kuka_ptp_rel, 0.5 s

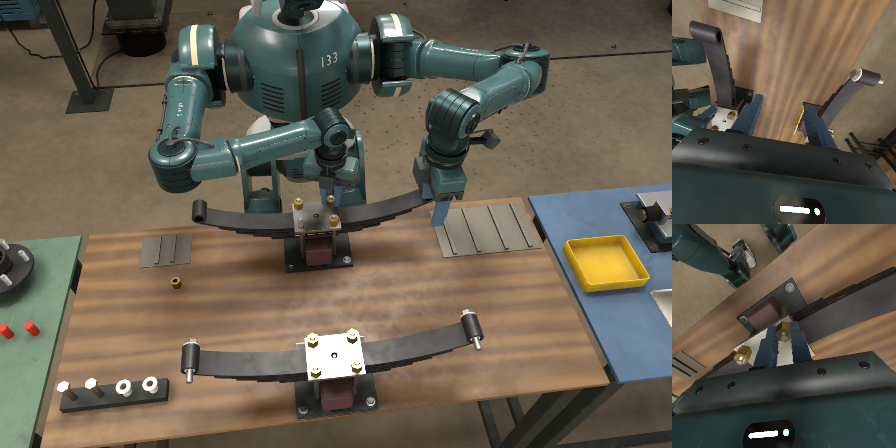R joints 91 7 -90 114 -89 90 127, 291 46 143, 0 0 -100, 34 94 0, 18. L joints 113 41 -91 88 -73 104 -40, 481 209 312, 0 0 -100, 100 1 0, 57. Torso joints 421. Base. Camera 1069 -47 1004, -63 9 -77, 12 99 1

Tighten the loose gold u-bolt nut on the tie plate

R: PTP_REL {A1 0.10, A2 0.01, A3 -0.10, A4 -0.02, A5 0.11, A6 -0.14, A7 18.45}
R: GRIP(0.1)
